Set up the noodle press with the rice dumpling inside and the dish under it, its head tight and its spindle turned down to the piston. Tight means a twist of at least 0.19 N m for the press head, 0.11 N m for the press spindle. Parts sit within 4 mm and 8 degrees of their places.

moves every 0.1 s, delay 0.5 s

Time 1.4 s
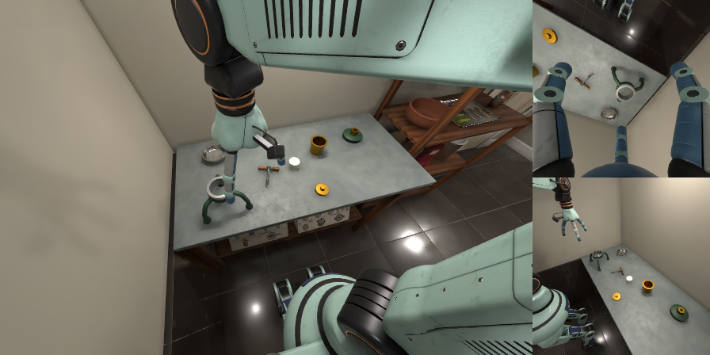C555 R488578311500600500402500478142t500418647i571541647m429541647e552506253

hold
B501498503
B505493510
B510487519
B514480528
B518475535
B522471541
B524468545
B525467548
B525467548
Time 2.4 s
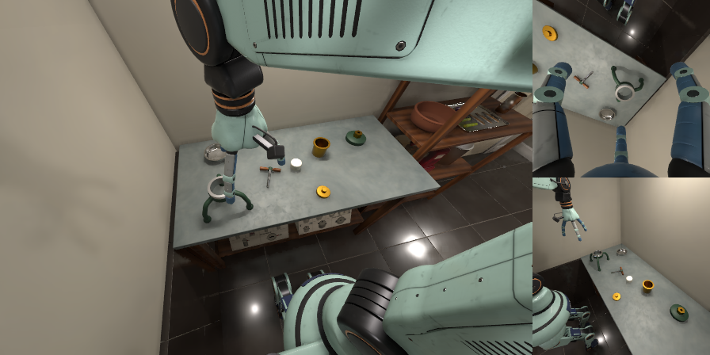C555 R488578311500600500402500478142t500418647i571541647m429541647e552506253

B524469546
B522471542
B518476535
B513481527
B509487518
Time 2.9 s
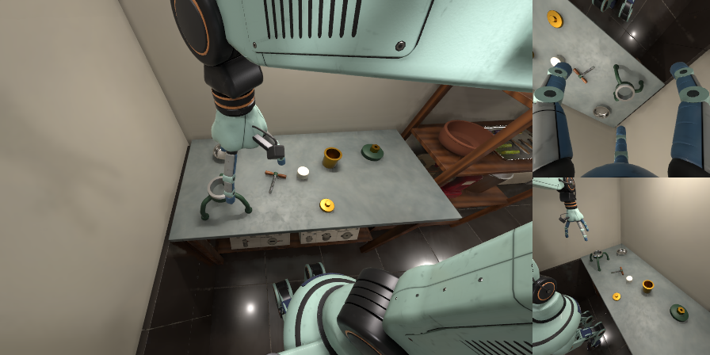C555 R488578311500600500402500478142t500418647i571541647m429541647e551506253

B504494509
hold
hold
hold
hold
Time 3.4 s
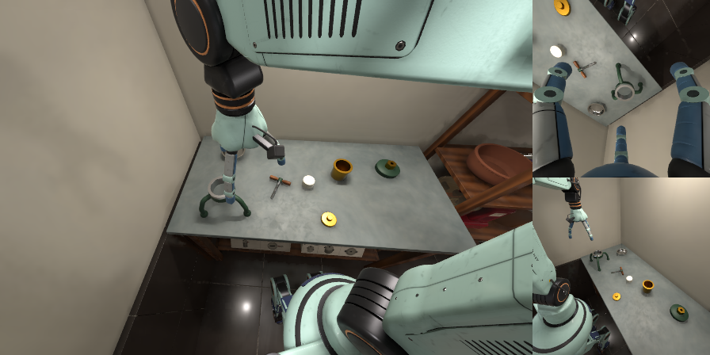C555 R488578311500600500402500478142t500418647i571541647m429541647e551506253

R500505507500501501500t500502500i498499500m502499500
R498511513500501502500t500512500i490494500m510494500
R496521524500502504500i490494500m510494500
R495530534501504506500t500510499i491495499m509495499
R495533541501504507500t500506499i491495499m509495499
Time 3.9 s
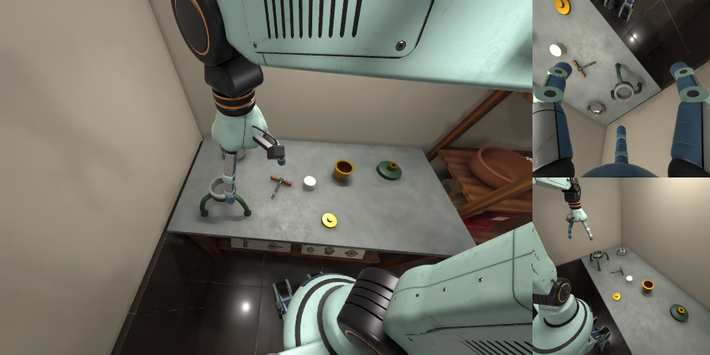C555 R488578311500600500402500478142t500418647i571541647m429541647e552506253

R495532542501504507500t500505500i490495500m510495500
R496533543501505507500t500505500i489494500m511494500
R497534543501505507500t500507500i489494500m511494500
R497534543501504507500t500508500i490494500m510494500
R496533543502504507500t500509500i490494500m510494500
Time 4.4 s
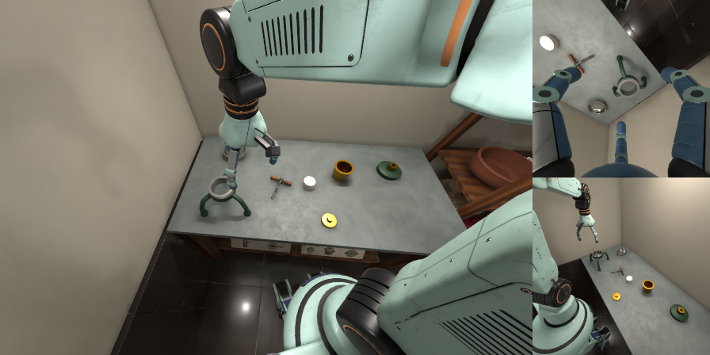C555 R485590325492600500402492483117t500433646i557533647m443533647e545507260

R496534543501505508500t500509500i490494500m510494500
R496533542501505508500t500509500i490494500m510494500
R496533543501504507500t500508500i490494500m510494500
R495533545501504507500t500512500i490494500m510494500
R494534544500504508500t500512500i490494500m510494500
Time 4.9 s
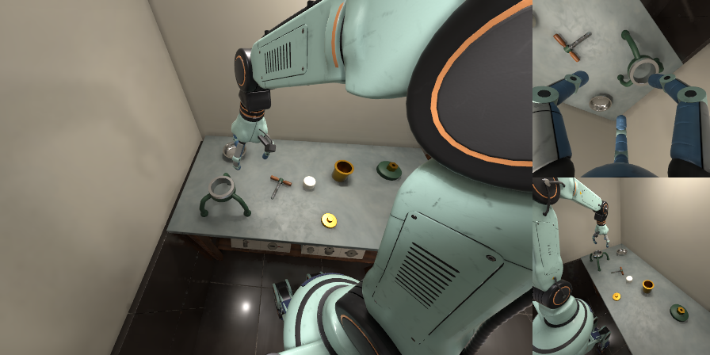C555 R483608349480598502402480491085t500444646i541524647m459524647e536513278

R495536543500504508500t500512500i494497500m506497500
R496535541501505507500t500512500i495497500m505497500
R496534541501505507500t500512500i497498500m503498500
R496532541500504508500t500503499i494496498m506496498
R496532543500504508500t500511495i482489491m518489491
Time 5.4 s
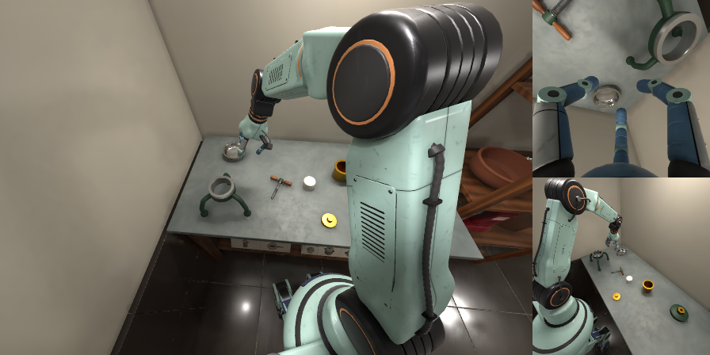C555 R480626372467594503406467499051t500460647i526515647m474515647e530526299

R496532542500504507500t500505499i494497498m506497498
R496531539500504507500t500512496i489494494m511494494
R496527531500503506500t500497503i510506505m490506505
R497521522500502505500
R498512512
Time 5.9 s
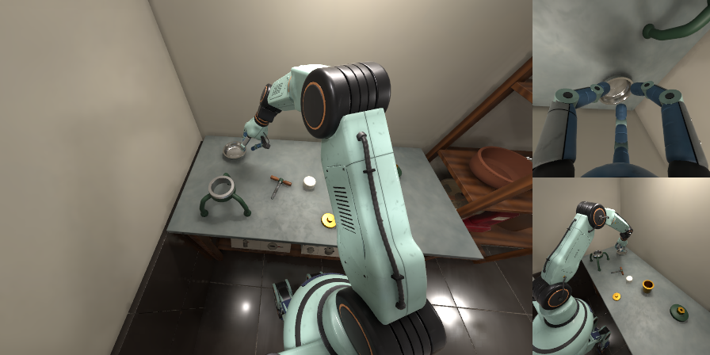C555 R478644394455589505411455506025t500475645i516509644m484509644e528546318

R498504505
hold
hold
hold
R500500500
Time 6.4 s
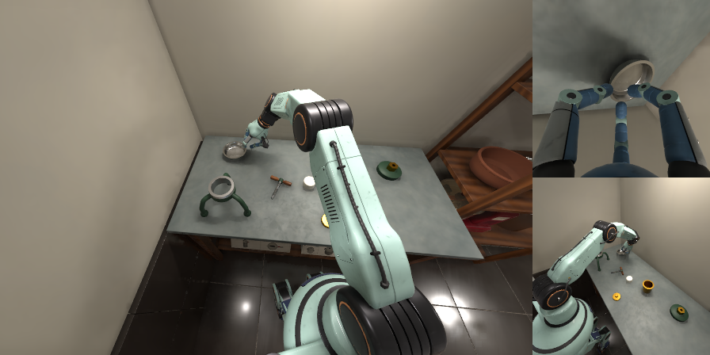C555 R476657409448585506416448510029t500476646i519511646m481511646e529566329

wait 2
R497506501
R494513501
R492519500
R491522500
R492521501
R494518501
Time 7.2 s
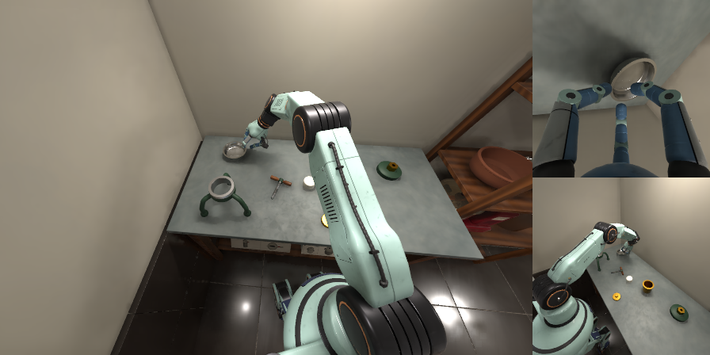C555 R476657410448585506416447510032t500476647i521512647m479512647e528567330

R496512501
hold
R500502500
R500501499
hold
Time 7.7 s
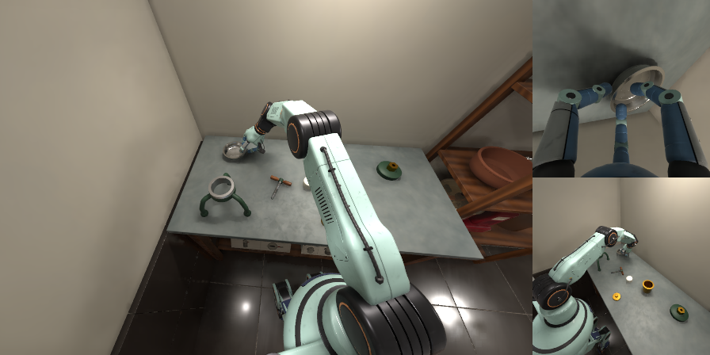C555 R472667410448585506416447510032t500476647i521512647m479512647e526575332

R499500500
hold
hold
hold
Rt500505500i496497500m504497500
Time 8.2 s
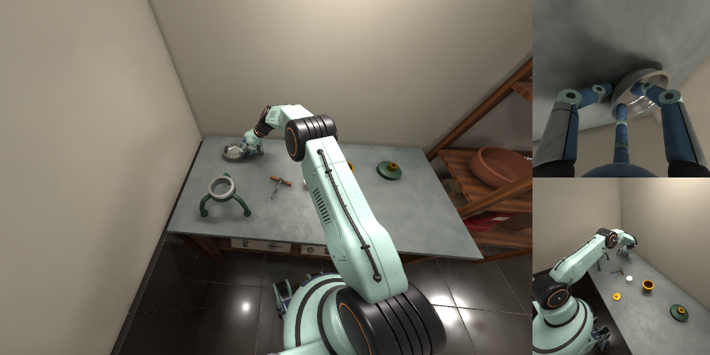C555 R471669410448585506416447510032t500476647i520512647m480512647e525576332

hold
Rt500505500i495497500m505497500
Rt500505500i495497500m505497500
Rt500505500i495497500m505497500
Rt500505500i495497500m505497500
Rt500500499i495497500m505497500
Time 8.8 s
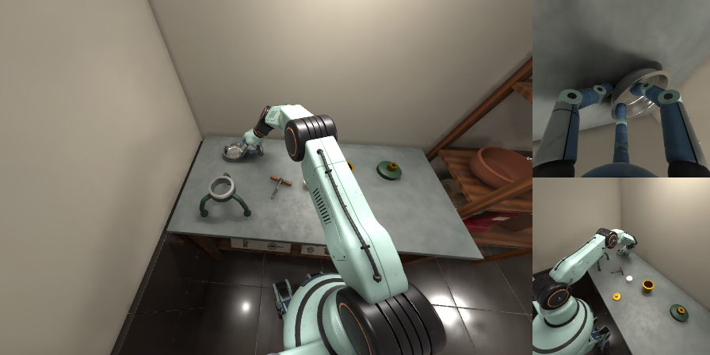C555 R471669410448585506416447510025t500480647i518510647m482510647e525576332

Ri495497499m505497499
R501497499t500500499i494497499m506496499
R502491497500499500500i495497499m505496499
R507485488500495500500t500500501i496497500m505497500
R515483475500490499500t500502499i498498498m502498498
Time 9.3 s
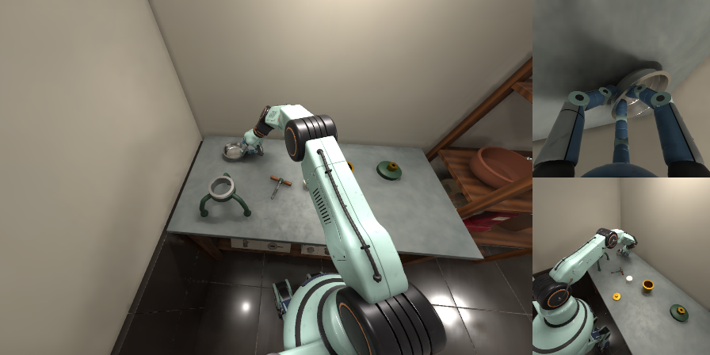C555 R471670410448585506416447510013t500484647i512507647m488507647e525576332

R519485469500488498500t500506497i494496495m506496495
R517491472500488498500t500507497i493496495m507496495
R511497482499491499500t500507497i493496496
R505499493
R501500498
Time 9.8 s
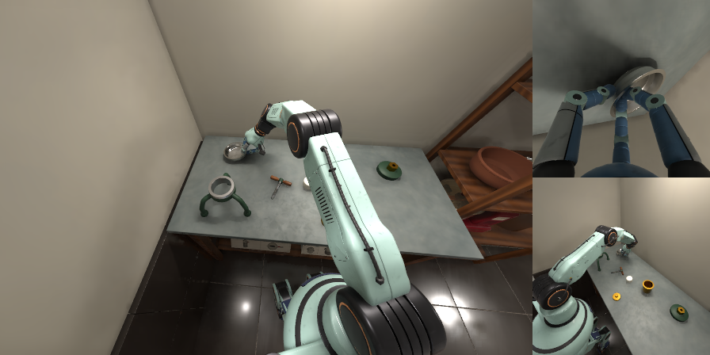C555 R474664404448585503415448504007t500482647i507504647m493504648e527568330

hold
hold
hold
R505498491500497500500
R510497481500493500500
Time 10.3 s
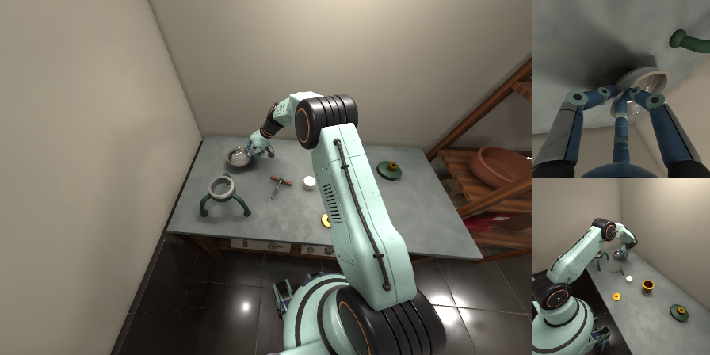C555 R479662396449586496414449494004t500484646i506503646m494504646e529561327

R516498469500488500500t500505498
R522500459500484500500
R524500457499482500500
R523500457499482501500
R514503457499484501500
R502505459499487501500
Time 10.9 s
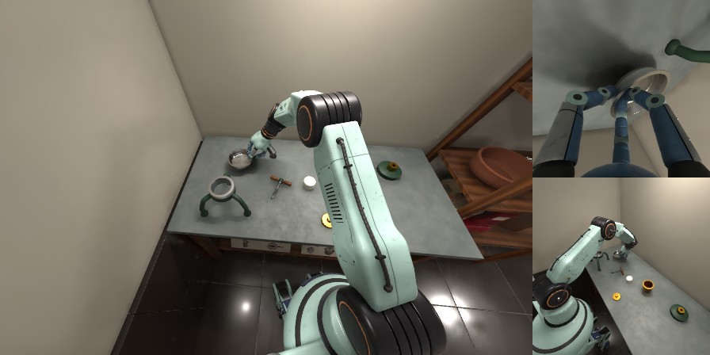C555 R482661390450586493415449487004t500484646i506503646m494503646e531556325

R489508463499490501500
R479510469499494501500
R476509477499497500500
R479507485
R487504492
